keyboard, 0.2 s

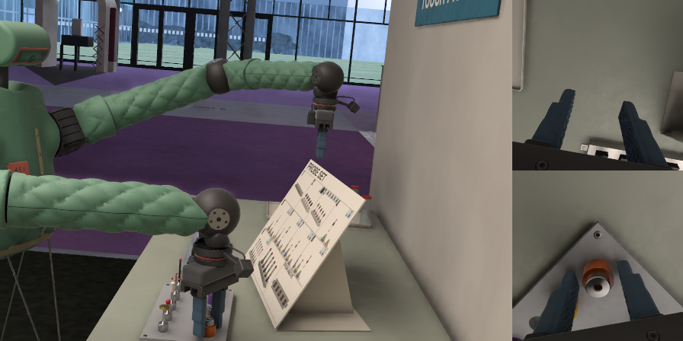R -47 503 1127, 1 100 0, -55 0 -83, 40. L 201 283 1832, 0 100 0, -4 0 -100, 46. Base. Camera 1375, 1 19 98, 100 -8 0

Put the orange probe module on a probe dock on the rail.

R> x40
